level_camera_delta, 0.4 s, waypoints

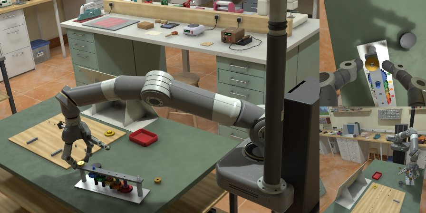R -400 932 1490, 0 100 -1, 67 1 74, 35, tips 0 -30 176, 30 125 157, 0 28 178, -30 123 158. Base. Camera 1042, -4 43 90, 100 8 0

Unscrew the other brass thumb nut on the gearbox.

R500501498500597500501t500499499i500499501m500501500r500503497 B500500500
